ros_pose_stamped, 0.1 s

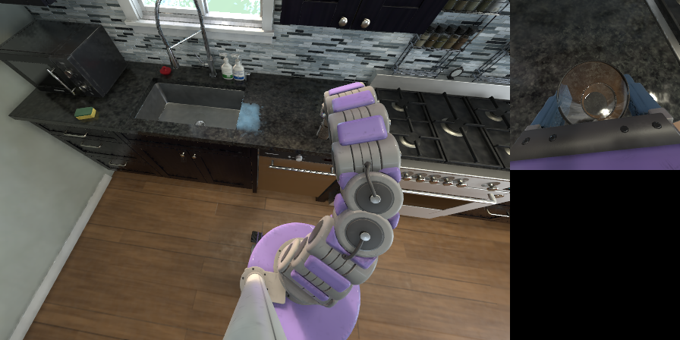R 756 -138 162, 65 -24 -72, -15 -97 18, 82. Base. Camera 38 150 848, 44 7 -89, 15 -99 0
pose: {position: {x: 0.7556, y: -0.1380, z: 0.1615}, orientation: {x: 0.928, y: -0.038, z: 0.354, w: 0.112}}
gripper: {position: 0.0817}
base: {forward: 0.0000, left: 0.0000, turn_left: 0.000}

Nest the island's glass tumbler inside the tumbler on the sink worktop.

pose: {position: {x: 0.7566, y: -0.1371, z: 0.1578}, orientation: {x: 0.927, y: -0.037, z: 0.355, w: 0.112}}
gripper: {position: 0.0720}
base: {forward: 0.0001, left: -0.0001, turn_left: 0.000}
